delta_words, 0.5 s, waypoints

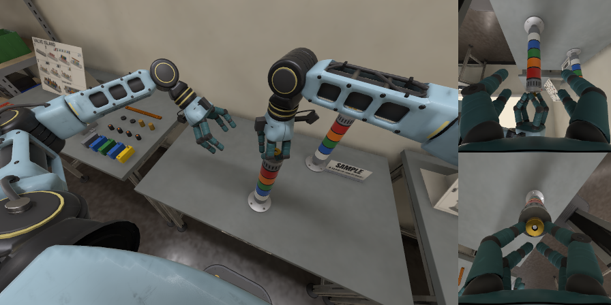R 112 369 300, 0 100 0, 14 0 -99, 23, tips 18 -19 131, 19 20 131, -19 10 129, -19 -10 129. L -20 375 365, 65 72 -26, 37 0 93, 80, tips 19 48 131, 19 -48 131, -19 -48 131, -19 48 131. Base. Camera 711, 0 78 63, 100 0 0

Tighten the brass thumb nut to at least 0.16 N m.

R right 3 down 1 away 11 cw 37 close 16t500510497i500486496m500496498r500504498 L right 0 tipaway 0 open 1i500500500m500500500r500500500 B500500500
